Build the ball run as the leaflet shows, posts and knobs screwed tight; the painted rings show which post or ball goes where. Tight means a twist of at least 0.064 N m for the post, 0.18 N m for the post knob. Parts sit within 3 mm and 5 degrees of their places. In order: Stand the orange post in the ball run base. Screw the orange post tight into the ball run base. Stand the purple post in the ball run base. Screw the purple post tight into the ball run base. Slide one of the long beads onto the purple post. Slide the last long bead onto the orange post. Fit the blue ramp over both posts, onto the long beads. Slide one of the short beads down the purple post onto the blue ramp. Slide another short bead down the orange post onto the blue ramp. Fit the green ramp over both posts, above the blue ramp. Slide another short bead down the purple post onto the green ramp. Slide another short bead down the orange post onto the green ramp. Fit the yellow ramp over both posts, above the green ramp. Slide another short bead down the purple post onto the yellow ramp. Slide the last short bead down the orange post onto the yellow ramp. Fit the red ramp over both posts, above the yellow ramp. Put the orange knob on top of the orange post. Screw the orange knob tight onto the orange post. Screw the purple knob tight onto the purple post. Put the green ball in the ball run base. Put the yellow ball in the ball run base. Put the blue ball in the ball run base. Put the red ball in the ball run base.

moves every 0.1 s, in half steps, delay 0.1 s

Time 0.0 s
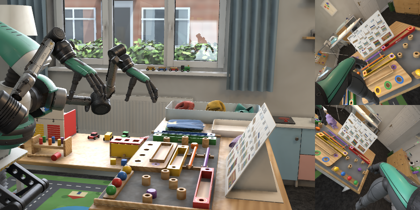C511 R441556565500600500599500484096t515488623i521606624m504606625r487607622l472604602e395556503 L484570641500600500401500516096t515512623i521394624m504394625r487393622l472396602e434584695

hold
B502503500
B507510500
B514520500
L505504506 B520529501
B526537501
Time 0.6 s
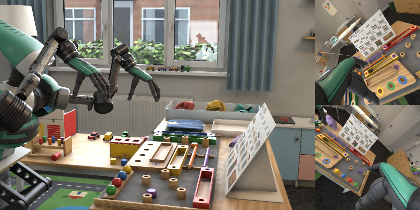C511 R447556572500600500599500484096t515488623i521606624m504606625r487607622l472604602e402556510 L490570647500600500401500516096t515512623i521394624m504394625r487393622l472396602e440584702

R504500505 B530543501
B533548500
B534551501
B535550501
B534548501
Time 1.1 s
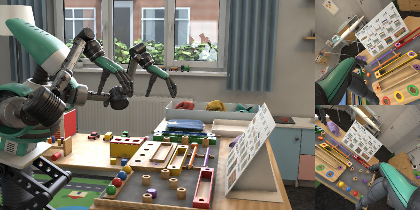C511 R465555591500600500599500484096t515488623i521606624m504606625r487607622l472604602e419556528 L508569666500600500401500516096t515512623i521394624m504394625r487393622l472396602e456585720

B531543500
B525535500
B519527500
B513518500
B506509500
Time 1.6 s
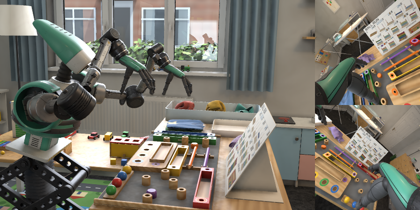C511 R483555609500600500599500484096t515488623i521606624m504606625r487607622l472604602e438556547 L525570684500600500401500516096t515512623i521394624m504394625r487393622l472396602e473585739

hold
hold
hold
hold
hold
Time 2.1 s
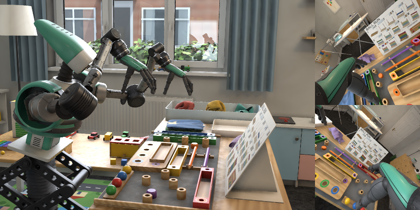C511 R483555609500600500599500484096t515488623i521606624m504606625r487607622l472604602e440556549 L526570685500600500401500516096t515512623i521394624m504394625r487393622l472396602e475585741

hold
hold
hold
R500490503e484494488 L500490503e502484491
R499470504498500499500e479476492 L499470504498500499500e495468486
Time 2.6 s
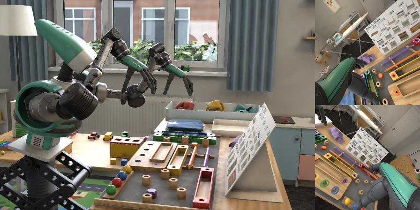C511 R483555609500600500599500484096t515488623i521606624m504606625r487607622l472604602e440556549 L526570685500600500401500515096t515512623i521394624m504394625r487393622l472396602e475585741

R496452505e476462495 L498452503500500497500e492452481
R498448503e478462496 L498448503e491450476
R502452501e481468496 L502456501e493454472
R509462502e481472496 L507464500e493460472
R512478501e479478492 L510482500500500503500e490468477
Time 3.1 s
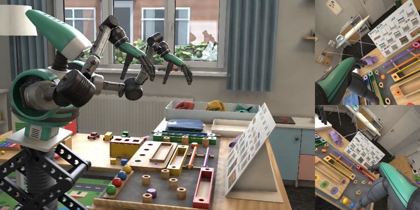C511 R482542610501600499599499484096t515488623i521606624m504606625r487607622l472604602e438546551 L525556685501600500401501516096t515512623i521394624m504394625r487393622l472396602e472575738

R512494501500500503500e480490487 L509498502e492484481
L506506502e499498484
hold
hold
hold
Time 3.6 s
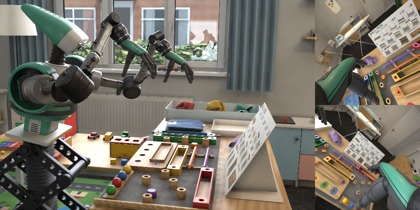C511 R483541609500600500599500484096t515488623i521606624m504606625r487607622l472604602e437543551 L526555685500600500401500516096t515512623i521394624m504394625r487393622l472396602e470572735

R507508508t500502501i500498501m500498500r500498500l500499501e482498484
R516520512t500507501i500493501m500492500r500492500l500495503e477494480
R534538518t500511501i500489501m500488500r500488500l500492504e479492482
R549554524500502500500t500513500i500487500m500488500r500488500l501492504e484492485
R558564529t500512500i500489500m500488500r500488500l501492504e493500492
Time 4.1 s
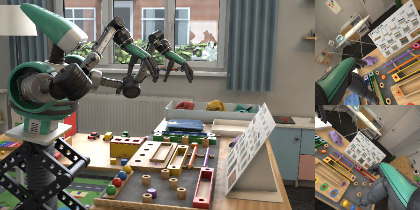C511 R488546612500600499599500484084t515497624i521596626m504596625r488596622l472598606e435541551 L525555685500600500401500516096t515512623i521394624m504394625r487393622l472396602e470571735

R562566531501502498500t500512500i500489500m500488500r500488500l500492503e503510500
R562568534t500514500i500488500m500488500r500488500l500491502
R562570531t500513500i500489500m500488500r500488500l500488501
R563570532501502498500t500511500i500488500m500488500r500488500l500488500
R565570533t500509500i500489500m500489500r500489500l500489500
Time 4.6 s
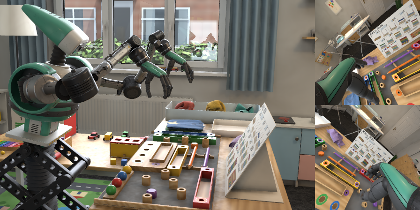C511 R503564619500600500599500483045t515517624i521577626m504577625r488577622l473582610e440543555 L526555685500600500401500516096t515512623i521394624m504394625r487393622l472396602e471572735

R564568535t500507500i500494500m500495500r500495500l500491500
R562566537t500502500i500497500m500496500r500497500l500495500
R560566533501502498500t500499500i500499500m500499500l500497500
R560566530t500503499i500496499m500498499
R560568533t500502500i500499500m500499500
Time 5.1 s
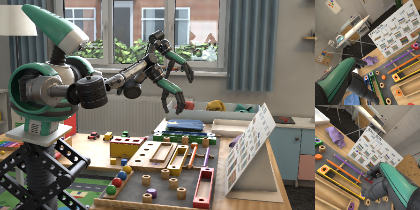C511 R520582628500600501598500481029t515524624i521567625m504568625r488569622l472571609e449552566 L526555685500600500401500516096t515512623i521394624m504394625r487393622l472396602e471572735

R561572535498502499500t500503500i500499500m500499500
R561572535t500506499i500498500m500498500
R561572535501502498500t500499500i500501500m500501500
R550578527t500498500m500501500
R537586518
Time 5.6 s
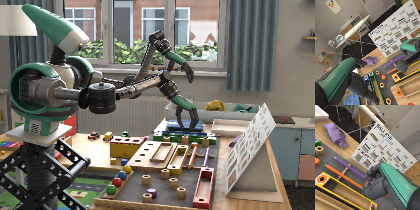C511 R534599636499600500598501480024t515528624i521566625m504567625r488569622l472570609e454558577 L526555685500600500401500516096t515512623i521394624m504394625r487393622l472396602e471572735

R530588510e497532510
R526582509
R518562509
R514544505
R510520503
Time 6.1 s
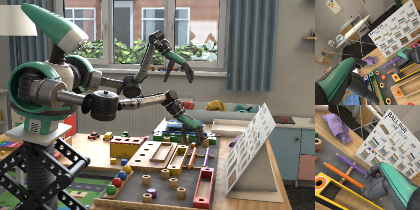C511 R540618638500600501598500480027t515526624i521568625m504568625r488569622l472570609e455567584 L526555685500600500401500516096t515512623i521394624m504394625r487393622l472396602e470572735

hold
hold
hold
hold
hold
R508506503
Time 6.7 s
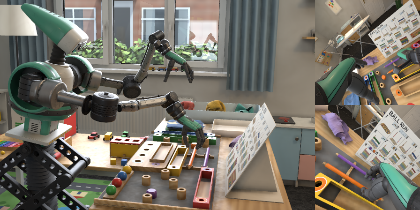C511 R540619638500600501598500480027t515526624i521568625m504568625r488569622l472570609e455567584 L526555685500600500401500516096t515512623i521394624m504394625r487393622l472396602e470571735

R509506504
hold
hold
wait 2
R503506502
R503508502
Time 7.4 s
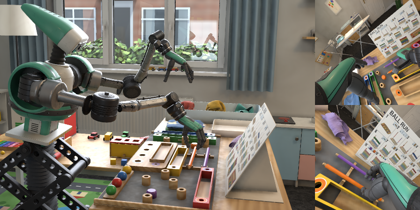C511 R541619638500600501598500480027t515526624i521568625m504568625r488569622l472570609e455568585 L526555685500600500401500516096t515512623i521394624m504394625r487393622l472396602e470571735

R502512501
R502514501
R502516501
R503516502
R504516501
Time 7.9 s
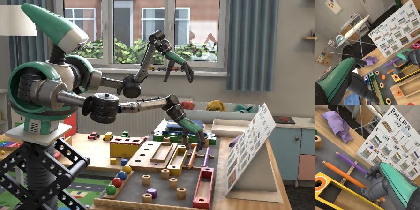C511 R540622638500600501598500480027t515526624i521568625m504568625r488569622l472570609e455569585 L526555685500600500401500516096t515512623i521394624m504394625r487393622l472396602e470571735

R503516500
R503516500
R504514501
R504514501
R503514502497500500500
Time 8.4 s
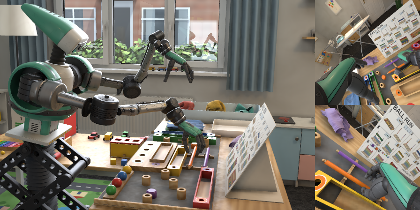C511 R541625638500600501598500480027t515526624i521568625m504568625r488569622l472570609e455570585 L526555685500600500401500516096t515512623i521394624m504394625r487393622l472396602e470571735

R503514502
R505516504
R503516502
R502516501
R503516500
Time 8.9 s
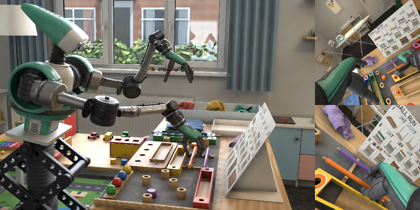C511 R540628638500600500598500480027t515526624i521568625m504568625r488569622l472570609e455572586 L526555685500600500401500516096t515512623i521394624m504394625r487393622l472396602e470571735

R504516501
R504514501
R504514501
R503514500t500499501
R502512501
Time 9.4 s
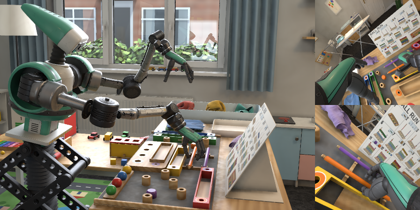C511 R541631637500600500598500480026t515527624i521568625m504568625r488569622l472570609e455573587 L526555685500600500401500516096t515512623i521394624m504394625r487393622l472396602e470571735

hold
R503508502t499496501
hold
R503504502
Rt500496500
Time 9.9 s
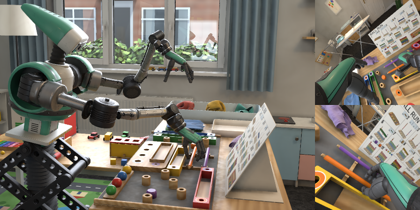C511 R541632637500600500598500480026t515527625i521568625m504568625r488569622l472570609e454573587 L526555685500600500401500516096t515512623i521394624m504394625r487393622l472396602e470571735

Rt500496500
Rt500496500
hold
hold
R503502502t500499500r500499500l500499500
Rt500505500i500495500m500495500r500495500l500495500
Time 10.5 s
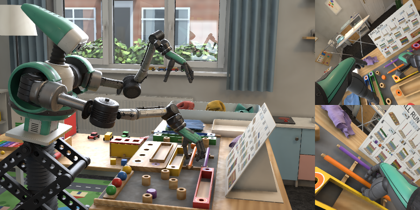C511 R541632637500600500598500480028t515525625i521568625m504568625r488569622l472570609e454573587 L526555685500600500401500516096t515512623i521394624m504394625r487393622l472396602e470571735

Rt500506500r500495500l500495500
R503504502i500495500m500495500r500495500l500494500
Rt500505500i500495500m500495500r500495500l500494500
Rt500505500i500495500m500495500r500495500l500494500
R503502502t500505500i500495500m500495500r500495500l500494500
